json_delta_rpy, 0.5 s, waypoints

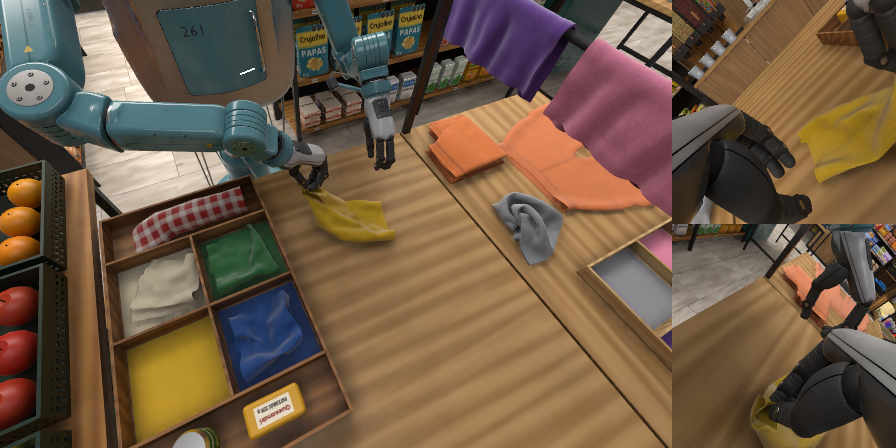R 467 77 853, 0 0 -100, -1 100 0, 0, tips 12 42 123, 17 53 125, 3 52 124. L 469 249 861, 12 -1 -99, -99 9 -12, 30, tips 15 -24 124, 21 -70 125, 4 -69 125. Base. Camera 884 -71 1379, -47 26 -85, 42 91 4

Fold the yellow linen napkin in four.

{"right": {"position": {"x": -20.0, "y": -22.6, "z": -16.9}, "rotation": {"roll": 0.1, "pitch": 0.0, "yaw": -0.5}, "thumb": {"thumb_x": 6.5, "thumb_y": 21.5, "thumb_z": -9.4}, "index": {"index_x": 2.3, "index_y": -15.2, "index_z": -6.9}, "middle": {"middle_x": 1.2, "middle_y": -7.5, "middle_z": -3.6}}, "left": {"position": {"x": 15.2, "y": -8.0, "z": 2.2}, "rotation": {"roll": 0.0, "pitch": -0.8, "yaw": -7.8}, "thumb": {"thumb_x": -0.1, "thumb_y": 0.2, "thumb_z": 0.0}, "index": {"index_x": -0.4, "index_y": -0.1, "index_z": 0.1}, "middle": {"middle_x": 0.0, "middle_y": 0.2, "middle_z": -0.1}}, "base": {"forward": 0.2, "left": 0.2, "turn_left": 0.0}}
